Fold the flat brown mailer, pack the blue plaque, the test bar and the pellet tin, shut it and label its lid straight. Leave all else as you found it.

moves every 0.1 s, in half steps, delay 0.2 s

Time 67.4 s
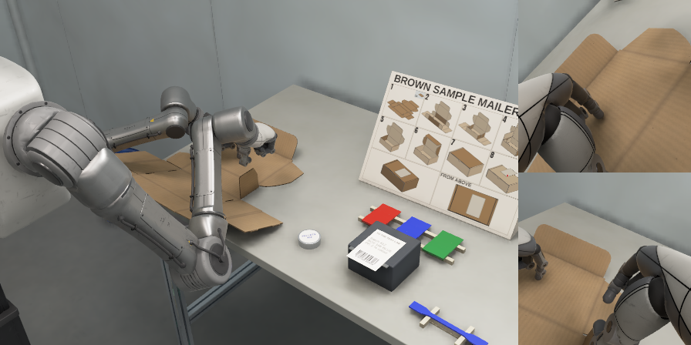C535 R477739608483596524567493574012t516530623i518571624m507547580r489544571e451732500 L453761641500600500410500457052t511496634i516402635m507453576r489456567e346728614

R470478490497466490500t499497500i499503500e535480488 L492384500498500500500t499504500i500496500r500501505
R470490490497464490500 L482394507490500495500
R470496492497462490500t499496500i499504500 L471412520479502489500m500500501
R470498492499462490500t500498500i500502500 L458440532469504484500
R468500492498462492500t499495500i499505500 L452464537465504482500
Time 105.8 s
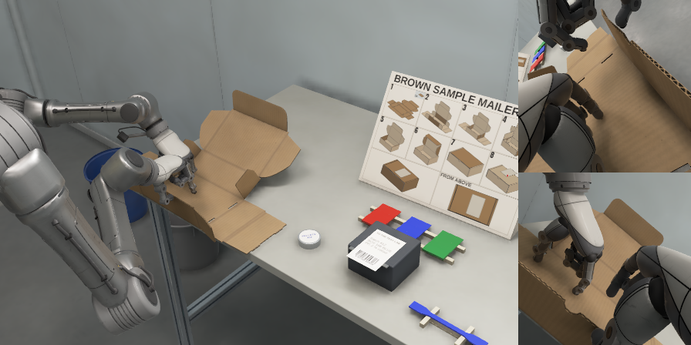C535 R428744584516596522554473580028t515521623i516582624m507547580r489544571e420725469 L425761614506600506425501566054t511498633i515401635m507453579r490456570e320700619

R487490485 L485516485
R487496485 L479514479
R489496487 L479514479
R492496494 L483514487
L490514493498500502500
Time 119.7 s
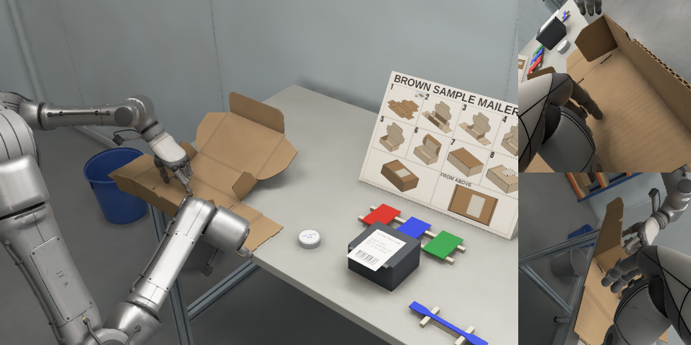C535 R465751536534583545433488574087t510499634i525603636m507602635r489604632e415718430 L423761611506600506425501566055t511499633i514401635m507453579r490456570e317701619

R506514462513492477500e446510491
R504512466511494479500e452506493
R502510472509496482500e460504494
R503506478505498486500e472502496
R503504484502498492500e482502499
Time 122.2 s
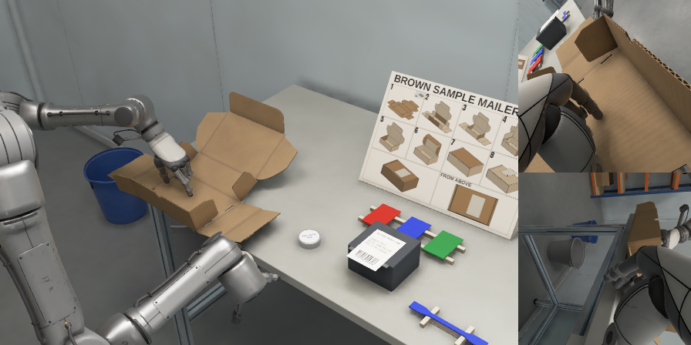C535 R475764532545567559423495564104t509489633i525612635m506613635r489614632e405723435 L423761611506600506425501566055t511499633i514401635m507453579r490456570e317701619

R491434550488490529500r498500499
R487438553488490531500
R483444557488490531500
R479452559488492531500e555490559
R475458561488492531500e549492565
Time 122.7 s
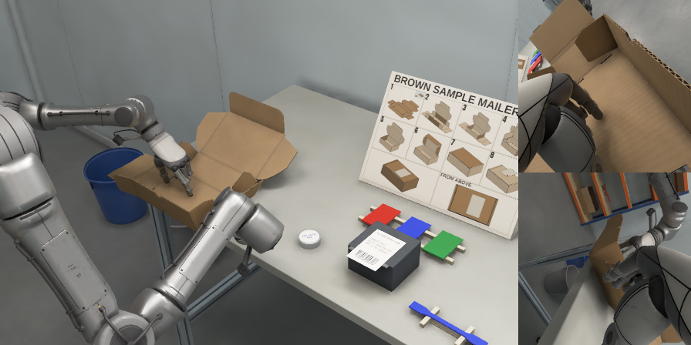C535 R471747544519582554420481557104t509490633i525612635m507613635r488613631e425719444 L423761611506600506425501566055t511499633i514401635m507453579r490456570e317701619

R473462561488494529500t501504501i500498501m500498500r500496501e541492564
R477472549499502518500t501506501i500495501m500495500r501494501
R484478537510510505500t501507501i500494501m500494500r501493500
R489482527516514497500i500493500m500495500r500495500
R490484528518514493500t501505500m500495500r500495500
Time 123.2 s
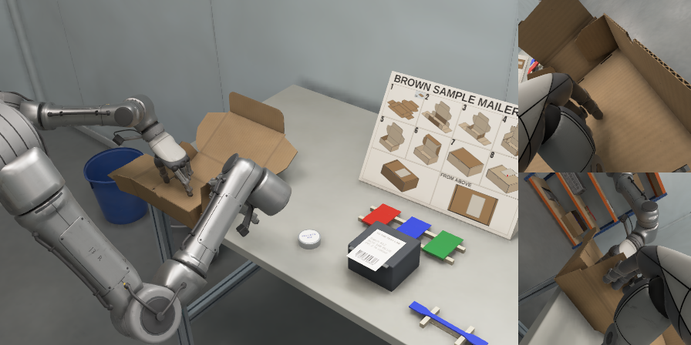C535 R466739556502587550424468557097t509495634i525608636m507608636r489608631e432718455 L423761611506600506425501566055t511499633i514401635m507453579r490456570e317701619

R490486530518516493500t501507500i500495500m500493500r500493500
R490486530518516493500t501509500i500493500m500492500r500491500
R488484529518516493500t502509500i500491500m499491500r500490500
R487486527518514495500t502510500i500491500m499490500r500490500
R478490531522510503500t502509500i500491500m500495500r500495500
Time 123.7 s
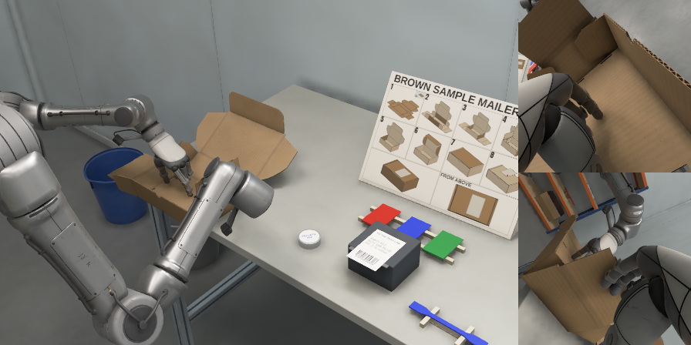C535 R464735564513577562430463561075t511505634i525597636m507595636r489596631e423723457 L423761611506600506425501566055t511499633i514401635m507453579r490456570e317701619

R468498536523506511500t501509500i500490500m500495500r500495500
R464508534525504519500t500503500i500496500m500495500r500495500
R466516530527504523500t500502500i500498500
R473522523529504524500t500503499i500498499e465510510
R477526521527504521500t500506499i500497499m500499499e478506501
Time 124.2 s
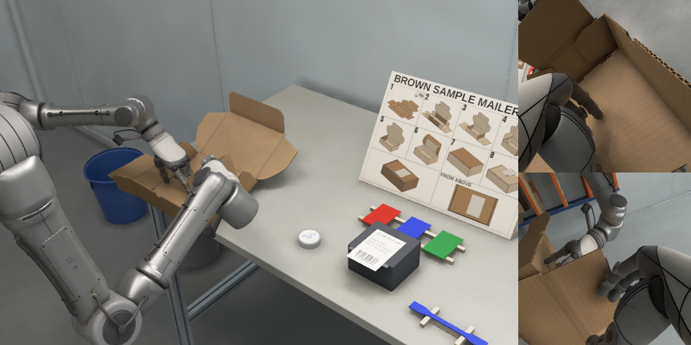C535 R457734573512565575439445557051t513517634i525583636m506585636r489586631e411727460 L423761611506600506425501566055t511499633i514401635m507453579r490456570e317701619

R477530521519504513500t500503500i501500500e492502496
R475534523508504502500t499499501i501503501m500501500e498500492
R477532521495502488500t499494501i501506501m500503501r500502500e502498492
R483524517485502479500t499495500i500505500
R491512510487502483500i500504500m500502500
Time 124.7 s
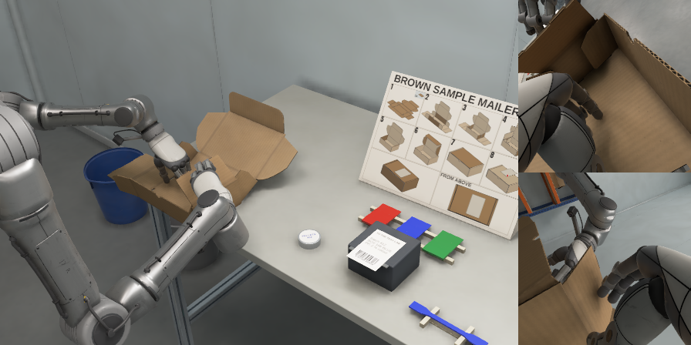C535 R451740579508553584448430549047t513520634i525583635m506584635r489585631e406728460 L423761611506600506425501566055t511499633i514401635m507453579r490456570e317701619

Rt500500499i500502500m500500499r500499500
R504492496505498510500m500499500r500499500
R515480489513496521500t500502500i501499500m500498500r500498500
R525468477509496517500t501504500i501495500m500495500r500496500
R534462466502496506500t501504500m500495500r500495500
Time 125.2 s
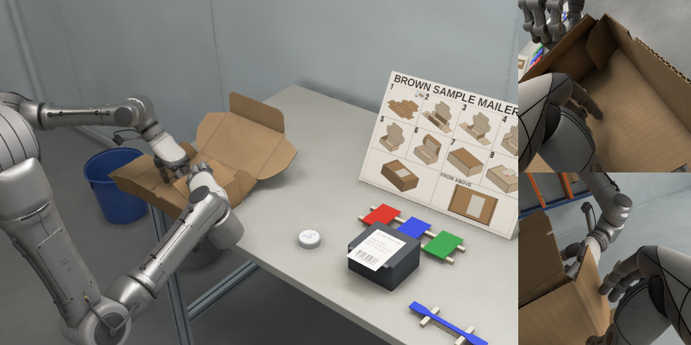C535 R450741579509555583446432550052t513517634i524586635m506585635r489585631e407728459 L423761611506600506425501566055t511499633i514401635m507453579r490456570e317701619

R544468456498496502500t501504500i500495500m500495500r500495500
R551484453498496502500t501503500i500495500m500495500r500495500
R555500451t500503500i500495500m500495500r500495500
R553512451498498500500t500503500m500498500r500497500
R551524453t500499500i500499500r500499500
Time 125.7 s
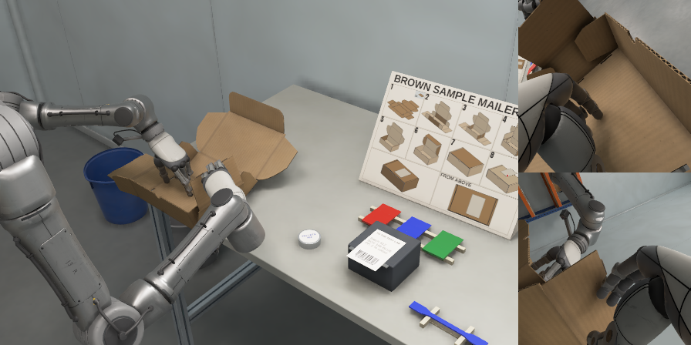C535 R460735569505555583448430549039t514522634i525578635m506577635r489578631e414725454 L423761611506600506425501566055t511499633i514401635m507453579r490456570e317701619

R546528456t500504500i500498500m500499500
R540510464t500508499i500495499m500497499
R532484472t501511498i500494499
R523454479t500498500i500502500m500501500
R517440485t499495501
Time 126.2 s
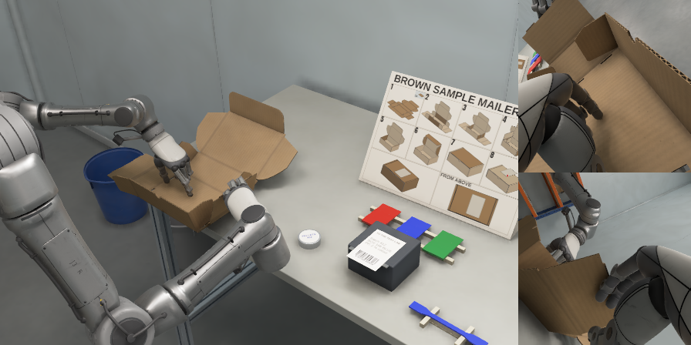C535 R472739558504555583447431549028t515529633i525573635m506574635r489576631e420723450 L423761611506600506425501566055t511499633i514401635m507453579r490456570e317701619

R508454492
hold
hold
hold
hold
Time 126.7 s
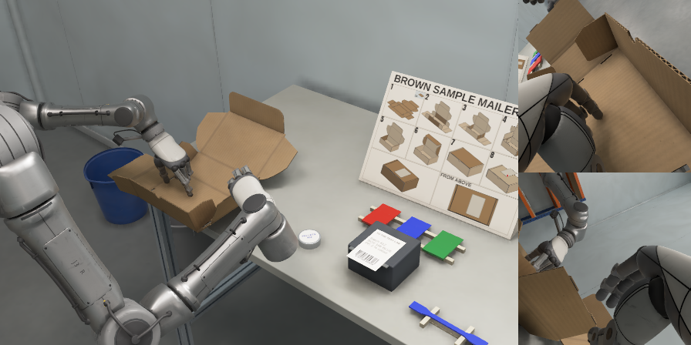C535 R475730555504556583447431549034t514526634i525576635m506576635r489576631e424720447 L423761611506600506425501566055t511499633i514401635m507453579r490456570e317701619

R498456502498500502500 L494476498
R494418508496502504500t500499500i500501500m500502500r500502500 L494430496
R477418521486510505500 L496388498i501500500m500500501r500500501
R458448536477516509500t500498500i500502500 L486384495500496498500
R450476543473520511500 L472404492498484494500
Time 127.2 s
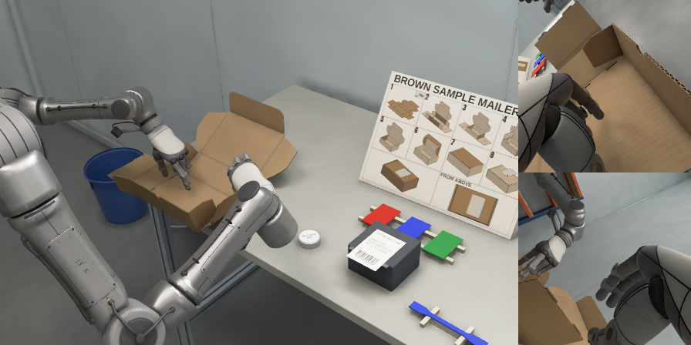C535 R475720557504558581449431552035t514525634i525576635m506577635r489577631e426719445 L423752611505600505425500566053t511497634i516402635m507453579r490456570e316699621

R449496547473522511500t500498500i500502500m500501500r500501500e487512525 L458434492499472490500
R451506549473522511500e478522545 L452464491499466486500
R451508551473522513500m500502500r500502500e473526563 L453486489497464486500
R453508552471522512500t500499500m500501500r500501500e470526574 L451502489497462486500
R453510550471524510500t500499500i500501500m500501500r500501500 L451506489499462486500
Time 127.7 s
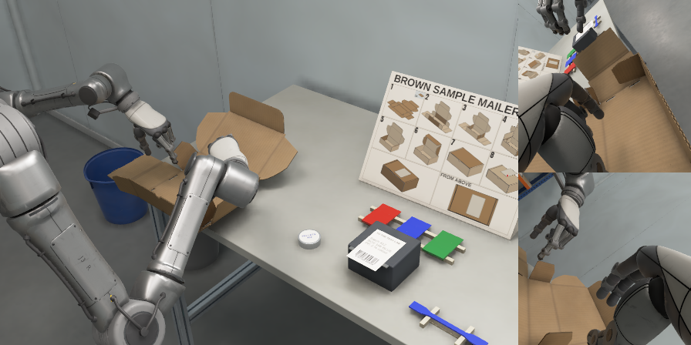C535 R464717568510577563467443575039t514523634i525579635m506578635r489579631e425720448 L415734609512599507414507550053t511497634i516402635m507453580r490456571e304698623

R453510550471522510500t500499500 L451508487499462486500
R451512549471522510500t500498500i500502500m500501500r500501500 L451508487499462484500
R453510550471522510500r500501500 L451508487499462484500
R455508550469522512500m500502500r500502500e506496574 L451508487501462486500
R455508550469522512500r500501500e537484562 L451508487501462486500
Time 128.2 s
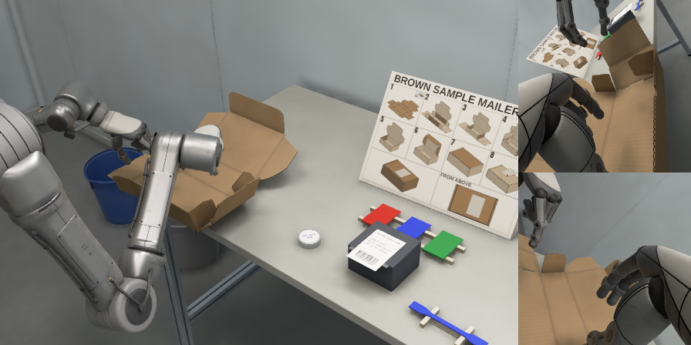C535 R452721580511591540489462592042t514521634i525580635m506580635r489581631e417725468 L403735607522597510404520519053t511497634i516402635m507453580r490456571e285711607

R459512548469522510500t500499500i500501500r500501500e545478561 L453506485501462486500
R459516548471520510500r500501500e530478568 L453506483499460486500
R459522548473520513500t500498500i500501500m500501500e530474566 L453506485499460486500
R462544544475518513500r500501500e533474548 L453508487501462486500
R468568536477516509500e520482533 L453508487501462486500
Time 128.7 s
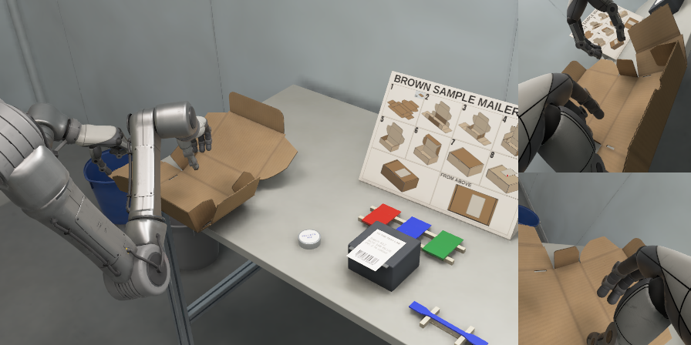C535 R441725592505599512510487599045t514520634i525582635m506582635r489582631e422722486 L391737604530594517406532486053t511497634i516402635m507453580r490456571e272723579

R479590519488510505500e504496504 L453510487501462486500
R488602507496504502500e493508482 L453510485501460486500e494498357
R496606498e494510470 L453508485501460486500e491490379
R498602496e489512473 L453506485501462486500e488482395
R500574498 L453508487499462486500e491478399
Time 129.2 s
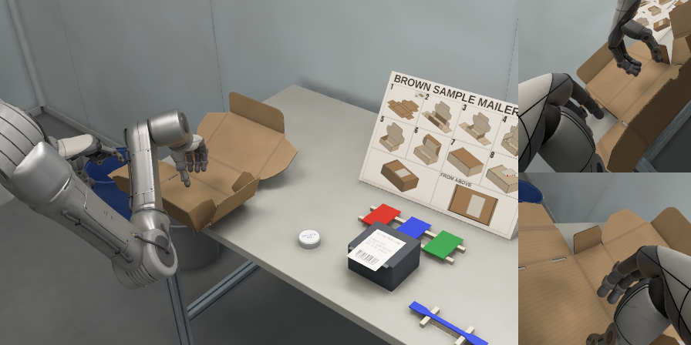C535 R435745598500600498520502598047t513519634i525582635m506583635r489583631e426719491 L379739602534590527421543457053t511497634i516402635m507453580r490456571e267726544

R498540498 L456508490499464488500e499478406
R498522498 L472506492500476492500e503484438
R498520498 L488502495
R498520500
R498518500
